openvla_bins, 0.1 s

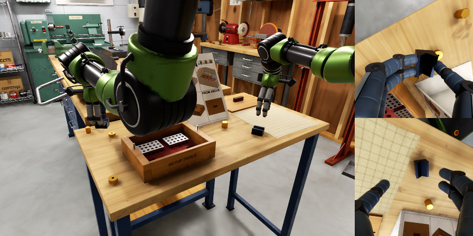R 332 -33 881, -7 95 31, -53 22 -82, 80, tips 0 -49 145, 12 48 147, -12 48 147. L -257 14 773, -1 87 49, -1 -49 87, 26, tips 0 40 146, 12 -2 141, -12 -3 141. Base. Camera 427, 0 -91 -41

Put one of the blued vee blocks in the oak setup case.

128 128 128 128 128 128 163 128 128 128 128 128 128 128 128 128 147 128 124 134 144 136 21 128 128 128 128 128 128 128 128 128 128 128 128
